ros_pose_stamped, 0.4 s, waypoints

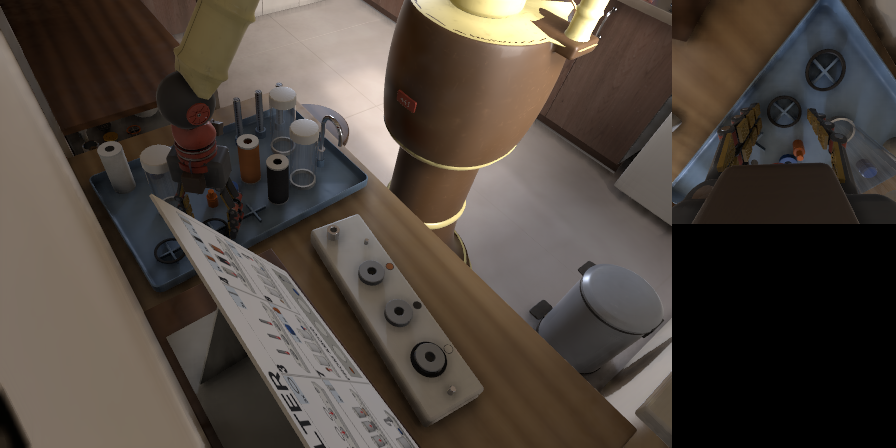R 702 25 39, -1 0 -100, 74 -67 -1, 76. Base. Camera 873 583 720, -42 -48 -77, -81 58 8
pose: {position: {x: 0.7023, y: 0.0252, z: 0.0393}, orientation: {x: -0.914, y: -0.405, z: 0.002, w: 0.002}}
gripper: {position: 0.0758}
base: {forward: 0.0000, left: 0.0000, turn_left: 0.000}

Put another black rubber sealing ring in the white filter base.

pose: {position: {x: 0.7033, y: 0.0255, z: 0.0282}, orientation: {x: -0.915, y: -0.405, z: 0.001, w: 0.002}}
base: {forward: 0.0002, left: 0.0000, turn_left: 0.000}
